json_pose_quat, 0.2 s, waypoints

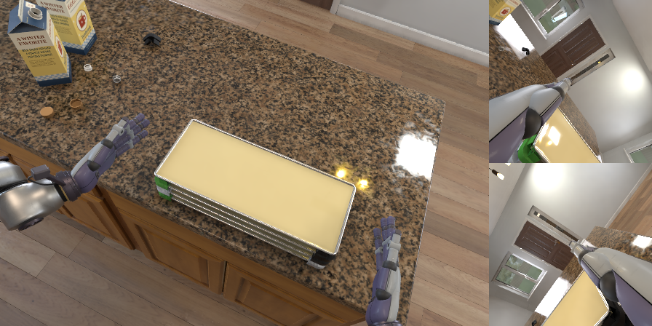R 469 -323 1124, 51 86 0, 85 -50 -15, 34, tips 61 114 82, 34 160 105, 6 170 111, -22 160 106. L 506 121 1120, 35 -94 -1, -93 -35 14, 34, tips 61 -114 81, 34 -160 105, 5 -170 111, -22 -162 105. Camera 188 -155 1743, 52 11 -85, 32 -94 8
{"right": {"position": [0.469, -0.323, 1.124], "rotation": [0.397, -0.639, -0.303, -0.586], "gripper": 0.034, "thumb": [0.061, 0.114, 0.082], "index": [0.034, 0.160, 0.105], "middle": [0.006, 0.170, 0.111], "ring": [-0.022, 0.160, 0.106]}, "left": {"position": [0.506, 0.121, 1.120], "rotation": [0.441, 0.609, -0.365, 0.550], "gripper": 0.034, "thumb": [0.061, -0.114, 0.081], "index": [0.034, -0.160, 0.105], "middle": [0.005, -0.170, 0.111], "ring": [-0.022, -0.162, 0.105]}}

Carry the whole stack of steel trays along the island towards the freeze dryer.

{"done": true}
